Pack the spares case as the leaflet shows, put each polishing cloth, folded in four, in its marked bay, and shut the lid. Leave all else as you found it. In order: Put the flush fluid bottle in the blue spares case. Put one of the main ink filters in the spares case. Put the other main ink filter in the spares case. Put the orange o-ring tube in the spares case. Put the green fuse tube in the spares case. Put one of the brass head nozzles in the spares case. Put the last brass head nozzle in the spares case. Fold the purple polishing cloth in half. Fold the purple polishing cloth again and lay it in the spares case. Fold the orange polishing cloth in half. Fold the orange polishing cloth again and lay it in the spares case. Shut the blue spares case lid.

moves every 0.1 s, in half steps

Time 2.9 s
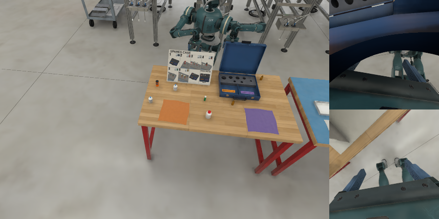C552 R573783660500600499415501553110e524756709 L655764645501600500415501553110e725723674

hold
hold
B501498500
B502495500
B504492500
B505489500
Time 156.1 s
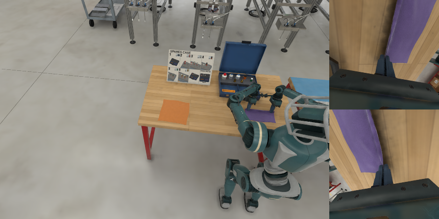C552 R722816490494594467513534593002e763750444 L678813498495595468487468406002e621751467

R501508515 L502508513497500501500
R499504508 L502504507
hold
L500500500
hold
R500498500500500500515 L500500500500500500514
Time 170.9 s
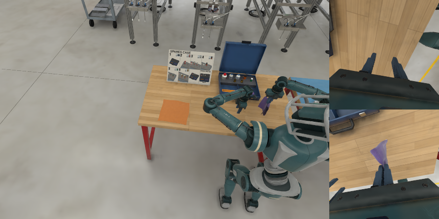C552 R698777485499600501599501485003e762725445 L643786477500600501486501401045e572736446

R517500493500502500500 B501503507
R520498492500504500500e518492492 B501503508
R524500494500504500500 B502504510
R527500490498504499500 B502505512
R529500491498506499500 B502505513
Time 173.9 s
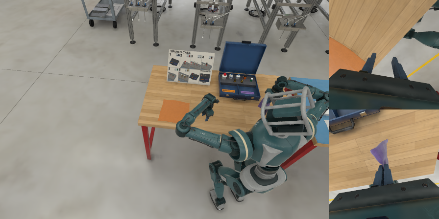C552 R697777485499600501599501485003e766731455 L574786459500600501531501405045e524736402

R551500482498510499500 B504509521
R548502483498510499500 B503509521
R545500486500508500500 B503508521
R545500486500506500500 B503507520
R543500486501506498500 B503507518
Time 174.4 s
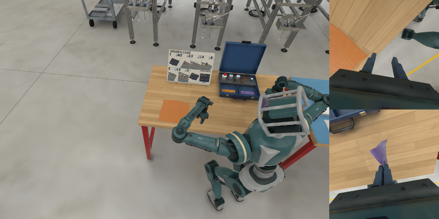C552 R698777485499600500599501485003e764735453 L563786453500600501538501407045e517736392

R538500488501508498500 B503507517
R534498487500506500500 B503506516
R534500489500506500500 B503505515
R533502491500506500500 B502505513
R529500491500504500500 B502505512
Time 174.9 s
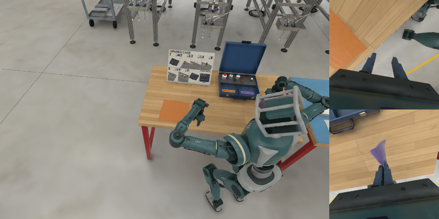C552 R698777485499600501599501485003e762738450 L556786449500600501543501410045e513736385

R524500492500504500500 B502505511
R522500493500504500500 B502504510
R519500494498504499500 B501503508
R515500495 B501502507
R511500498500502500500 B501502505
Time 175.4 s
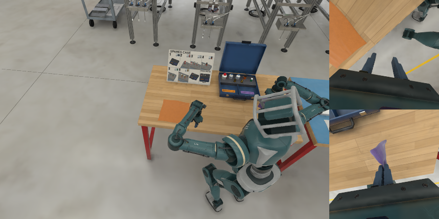C552 R697777485499600500599501485003e760740449 L552786446500600501546501411045e511736380

R509500499 B501502504
R505500498
hold
hold
hold
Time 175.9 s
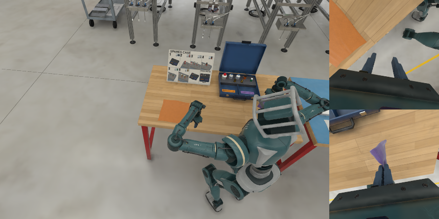C552 R697777485499600500599501485003e760740448 L551786445499600501546501411045e511736379

hold
hold
hold
hold
hold
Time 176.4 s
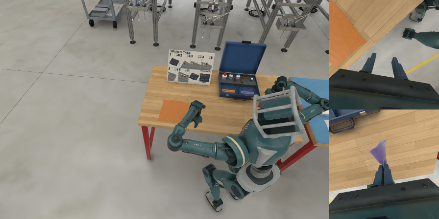C552 R697777485499600500599501485003e760740448 L551786445500600501546501411045e511736379

hold
hold
hold
hold
hold
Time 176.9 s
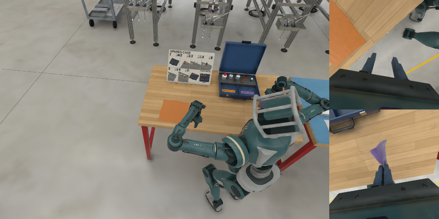C552 R697777485499600500599501485003e760740448 L551786445500600501546501411045e511736379

hold
hold
hold
hold
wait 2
R502500501
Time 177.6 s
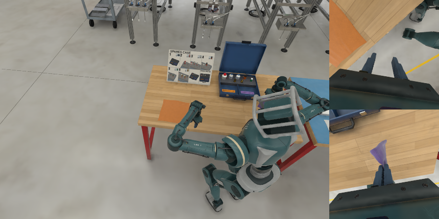C552 R697777485499600500599501485003e760740448 L551786445500600501546501411045e511736379

R508500507
R515500516
R523500525
R527498531
R533498537
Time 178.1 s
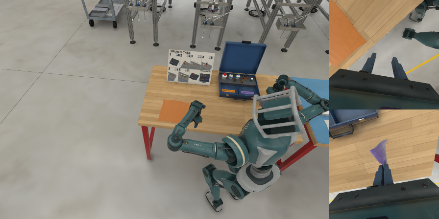C552 R701777489499600500599501485003e760740447 L551786445500600501546501411045e511736379

R538500541
R539500546
R540500548503502499500
R542500549
R543500547
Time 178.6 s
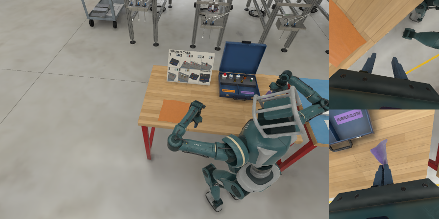C552 R712777502499600501599501484003e760740447 L551786445500600501546501411045e511736379

R540500548
R537500551
R534502554
R529504557
R522508559
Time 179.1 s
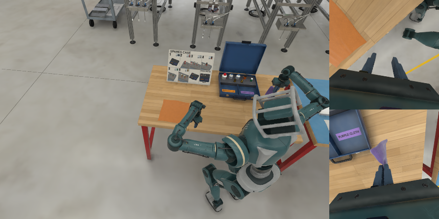C552 R722777516499600501599501485003e758739452 L551786445499600501546501411045e511736379

R516508561
R516508563
R516510563
R515510560
R512510562
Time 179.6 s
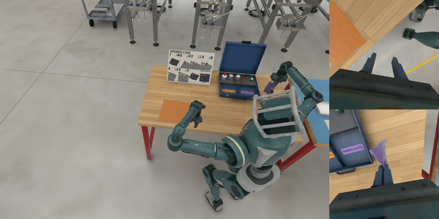C552 R726779531499600501599501485003e751737463 L551786445499600501546501411045e511736379

R505514559e464488540
R491520554
R471524539
R457532521
R449534512501500498500
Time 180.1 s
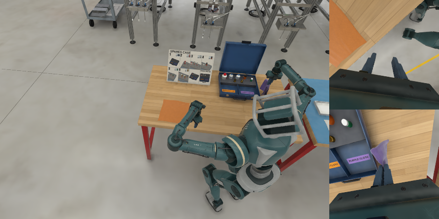C552 R722785544500600501599500485003e743736472 L551786445499600501546501411045e511736379

R446532508499500497500
R446530508499500496500
R451526508498500493500
R456524505499500491500
R458522504500500494500
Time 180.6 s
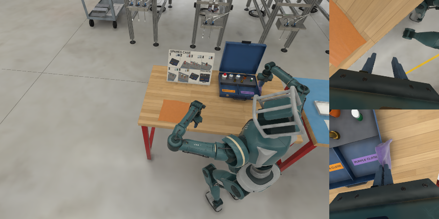C552 R708793546505600500599495484003e736737478 L551786445499600501546501411045e511736379

R462520506500500494500
R468518506498500493500
R475516506498500493500
R480514503500500494500
R482512502499500496500
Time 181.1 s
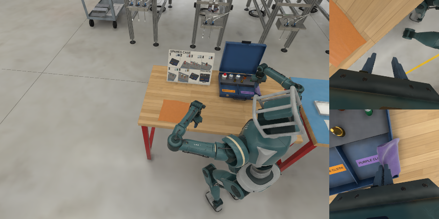C552 R700798548511599499598489484003e730739482 L551786445499600501546501411045e511736379

R485510501499500496500
R491506501
hold
hold
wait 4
R493504502499500497500
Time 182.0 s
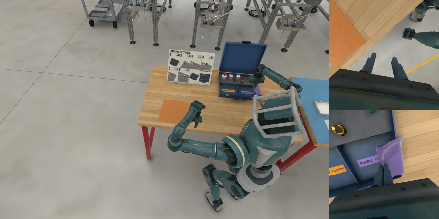C552 R698799548513599499598487485003e728739483 L551786445500600501546501411045e511736379

R485512505498500495500
R478518507498500493500
R478520507499500491500
R476520506499500491500e469500516
R476522506499500491500
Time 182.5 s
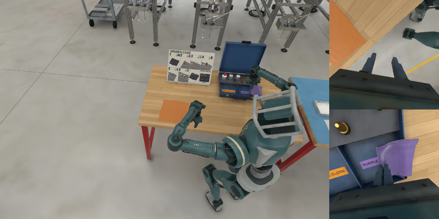C552 R693804549520598497597480485003e721740487 L551786445499600501546501411045e511736379

R476520506499500491500
R479522505499500491500
R477522505499500491500
R475522504499500491500
R475520504499500491500
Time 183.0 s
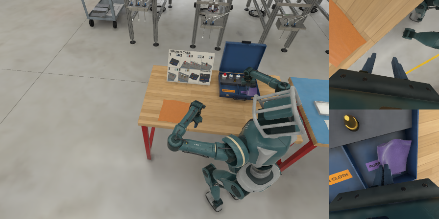C552 R687809551528596496595472485003e711742490 L551786445499600501546501411045e511736379

R477520505501500492500
R480516503500500494500
R482514504
R484510503499500497500
R487508502
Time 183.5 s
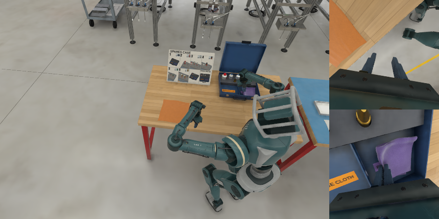C552 R682814552532595496593467485003e703745492 L551786445499600501546501411045e511736379

R494504500501500498500
R497502501
hold
hold
hold
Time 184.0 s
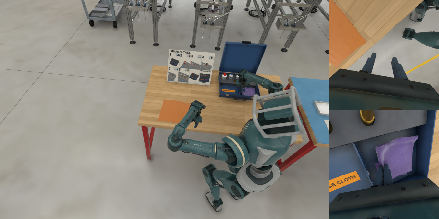C552 R681814552533594496593467485003e702745492 L551786445500600501546501411045e511736379

R500500500501500503515
R498500499501500509513
R494500500501500515500
R489500502503500520504
R484498503503500527500
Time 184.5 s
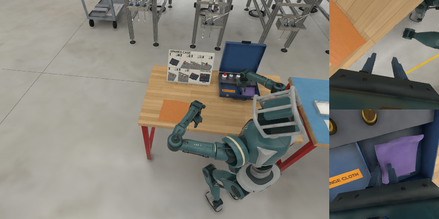C552 R679814552521598498596479484020e706745491 L551786445500600501546501411045e511736379

R482496502504500529500
R487490502503500527500
R491480501503500522506
R498468499503500516500
R503460499502500511500e523478495
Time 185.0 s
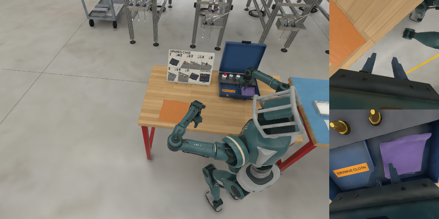C552 R676810552502600500599498484026e715745489 L551786445500600501546501411045e511736379

R501462496501494504500
R498464495499490502505
R495460490500484500500
R495450483500478500504
R491442478500472500500
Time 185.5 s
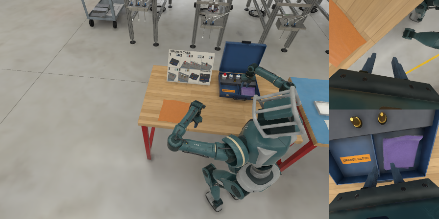C552 R675797550499600501600501498035e718739487 L551786445500600501546501411045e511737379

R485446471500468500500
R480460467500466500500
R477476469498466499500
R472490465498466499500
R467500461500466500505
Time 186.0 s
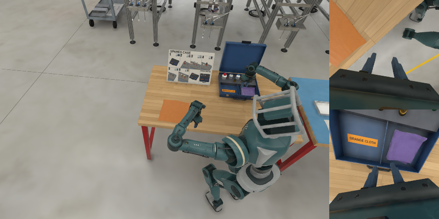C552 R669789541499600501596500529035e721736486 L551786445500600501546501411045e511737379

R468504459500468500500
R466506458500468500500
R466506458497466501497e500496500
R466506458497466501500
R464506458500466500500
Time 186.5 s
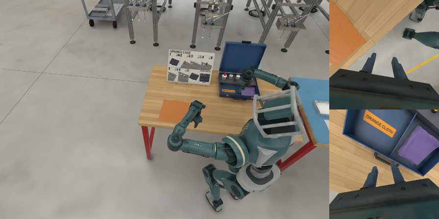C552 R660791529499600500582501557037e722736486 L551786445499600501546501411045e511736379

R462508457500466500500
R463506459500466500500
R463504459500466500500
R464506458500466500506
R464506458497466501500
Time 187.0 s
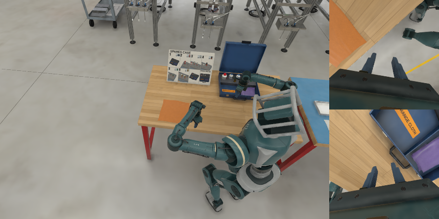C552 R651792519499600500562500578039e720737487 L551786445500600501546501411045e511736379

R466506458497466501500
R466506458500466500500 L502500501
R466504458500466500500e483494507 L507502505e499498502
R466504458500466500500 L516504510500502500500e503502516
R465504456500466500500 L524506515
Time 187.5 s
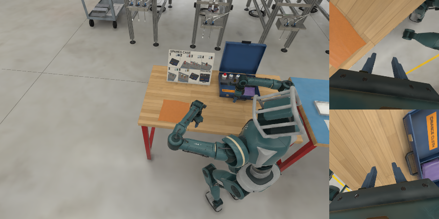C552 R641794507499600500535501594043e715737489 L552786446500600501546501411045e511736381

R464506458500466500503 L531508520500502500500
R466506458500466500500 L540512525500504500500
R465506460499466502496 L547514529
R465506460499466502500 L550514533500504500500
R466504458498468499500 L548514532500504500500
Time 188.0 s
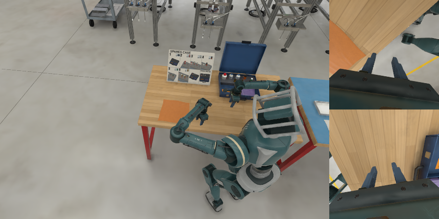C552 R631795494499600499500501600042e708738491 L565790454499600501543501409045e515738393

R464504458500468500500 L543512528500504500500
R464506458500466500500 L540510525
R467506463500468500500 L535510521500502500500
R472504467500472500500 L531510520500502500500
R475504470500476500504 L526508516e515496524
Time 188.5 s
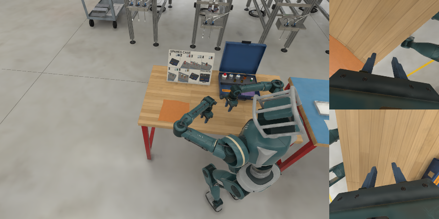C552 R623797485500600499475501597042e699739492 L574792459499600500541500409045e520739404

R478504471500478500500 L522506514502502501500
R483504477500482500500 L518504510
R485502482500486500500e487494502 L512502508500502500500
R491502490
L502500501
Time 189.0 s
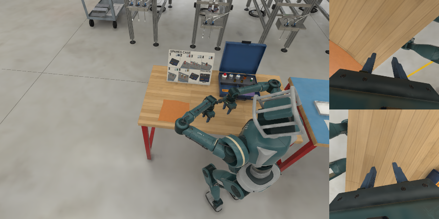C552 R619797479500600499461501592046e694738493 L578793462499600500539501408045e523739408

R500500500499500502503
hold
hold
R500500500500500500494
hold
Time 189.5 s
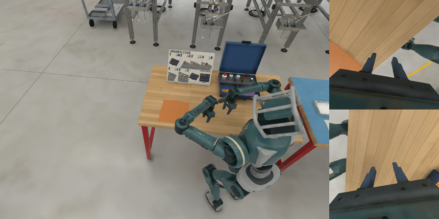C552 R619797479499600499460501592044e694739493 L578793462499600501539501408045e523739408

hold
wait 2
B501502499
B501505497
B502508495
B503510493
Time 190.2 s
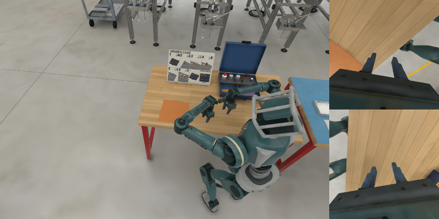C552 R618797479499600499461501592043e693739492 L577793462499600501539501408045e521739409

B504512492
R499500502 B504515491
B505517489
B506520488
B506522486
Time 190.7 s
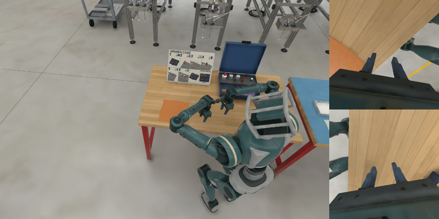C552 R613797479499600499465501594043e689739489 L571793463499600501535501406045e514739412

B507524485
B508526484
B508528483
B508529481
L500500500 B509531480
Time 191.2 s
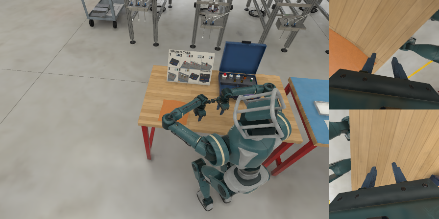C552 R605797478499600499470501596043e681739483 L562793465499600501529501404045e501739417

B510533479
B511534478
B511535477
B511537477
B511538476
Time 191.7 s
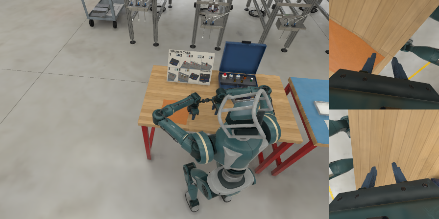C552 R594797478499600499478501598043e670739477 L551793469499600501521501402045e486739426

B512539475
B512539475
B512540475
B512540475
B513541474
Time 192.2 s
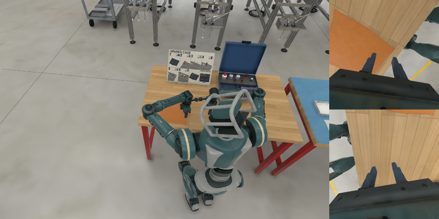C552 R582797479499600499488501599043e658739471 L537793474499600501512501401045e469739438

B513541474
B512541474
B512540474
B512539475
B512539475
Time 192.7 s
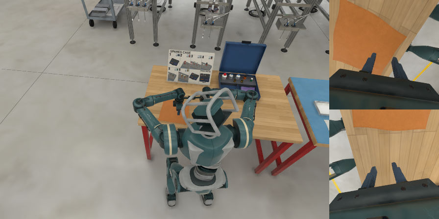C552 R569797481499600499497501600043e644739466 L525793481499600501503501400045e453739451

B512539475
B511538476
B511537477
B511536477
B511534478
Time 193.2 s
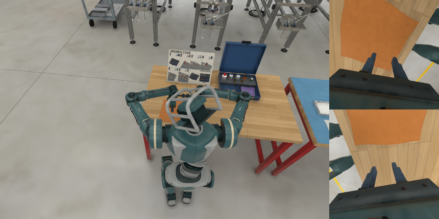C552 R558797484499600499506501600043e631739463 L513793488499600501494501400045e440739465

B510533479
B509531480
B508530481
B508528483
B508526484
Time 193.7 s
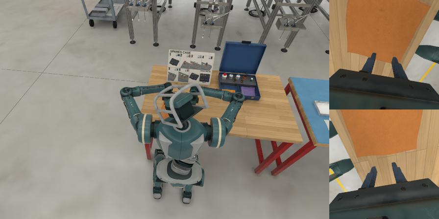C552 R549797488499600500513501599043e620739461 L505793494499600501486501401045e429739477

B507524485
B506521486
B506519487
B505517489
B504515491
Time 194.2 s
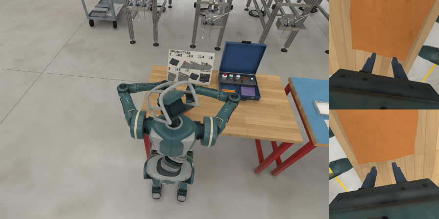C552 R543797491499600500518501598043e613739460 L499793499499600501481501402045e423739485

B503513492
B503510494
B503508495
B502505497
hold
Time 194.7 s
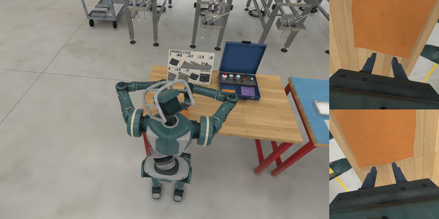C552 R540797492499600500520501598043e609739460 L496794502500600501479501402045e420739489

hold
R500508500 L500508500
R500518500 L500518500
R501530498 L499530502
R501538498 L501538503
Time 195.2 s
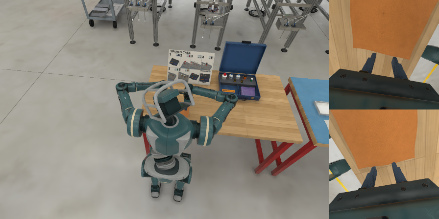C552 R540801492499600500520501598043e609740460 L496797502499600501479501402045e420741489

R501542498500502500500 L501542503501502498500
R500542500 L499542502
R500542500 L499540502
R500542500 L500540500
R500536500 L502534501
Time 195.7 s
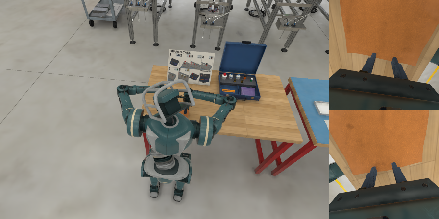C552 R540812492499600500521501598043e609746460 L497808502500600501479501402045e420746489

R500530500 L500530500
R500524500 L500524500
R500518500 L500518500
R500514500 L500512500
R499510502 L500508500
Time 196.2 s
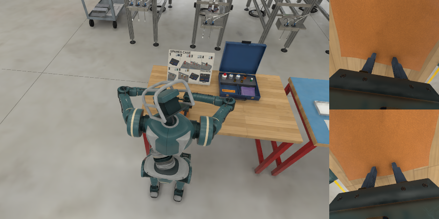C552 R540818492499600500521501598043e609749460 L497814502500600501479501402045e421749489

R499506502 L502506501
R500506500 L502504501500500500497
L500504500500500500509
hold
hold
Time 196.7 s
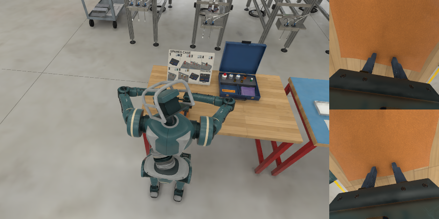C552 R540818492499600500521501598043e608750460 L497814502500600501478501402044e421750489

hold
hold
hold
R502506501500500500496 L500504500500500500495
hold
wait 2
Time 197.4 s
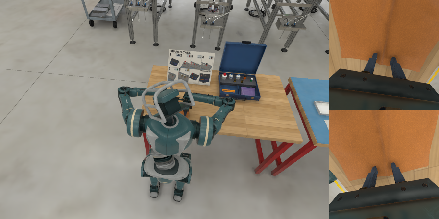C552 R540818492498600500521501598039e608750460 L497814502500600501478501402039e421750489

R500506500500500500494 L499504502500500500495
hold
hold
hold
R502506501500500500495 L499504502500500500495
hold
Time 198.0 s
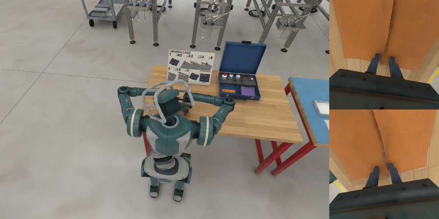C552 R540818492498600500521501598029e608750460 L497814502500600501478501402029e421750489

hold
hold
R500506500500500500495 L500504500500500500495
hold
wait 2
R502506501500500500495 L500504500500500500495
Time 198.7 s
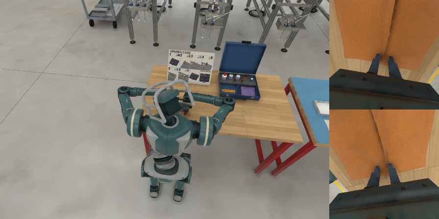C552 R540818492498600500521501598024e608750460 L497814502500600502478502402024e421750489

hold
hold
hold
R500506500500500500494 L497504501500500500494
hold
hold
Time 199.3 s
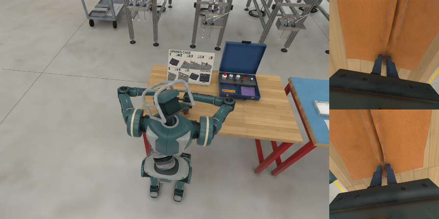C552 R540818492498600500521501598014e609750460 L497814502500600502478502402013e421750489

L500504500
R502506501500500500496 L500504500500500500496
hold
hold
hold
R502506501498500499497 L499504502499500502497
